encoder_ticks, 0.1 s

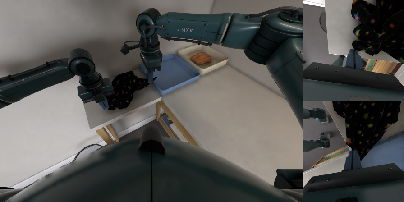R joints 98 10 -96 77 -82 87 -41, 492 7 921, 1 0 -100, 95 31 1, 2. L joints 67 51 -70 118 78 -98 90, 393 198 853, 0 0 -100, 44 -90 0, 2. Torso joints 328. Base. Head 0 52. Camera 105 0 1249, 62 0 -78, 0 -100 0
3158,2158,955,2929,1115,3036,1583,2,2806,2628,1246,3395,2930,938,3073,2,328,0,0,2048,2048,2634

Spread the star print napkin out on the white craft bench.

3170,2208,960,3010,1125,3042,1648,4,2823,2626,1257,3406,2952,919,3057,4,328,0,0,2048,2050,2633
